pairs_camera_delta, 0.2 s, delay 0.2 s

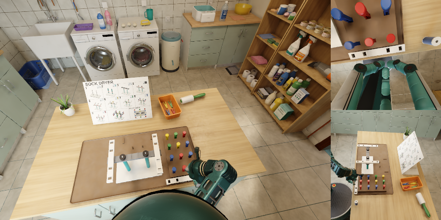R 144 329 737, -2 60 80, 87 41 -28, 8, tips 0 -12 152, 11 6 152, -11 6 152. Base. Head 5 49. Camera 1735, 0 -66 -75

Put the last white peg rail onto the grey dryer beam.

position x=+84 y=-1 z=+43 rotation rx=+0.8 ry=-4.4 rz=-6.4 thumb thumb_x=+0 thumb_y=+0 thumb_z=+0 index index_x=+0 index_y=+0 index_z=+0 middle middle_x=+0 middle_y=+0 middle_z=+0 | base forward=+0 left=+0 turn_left=+0.0
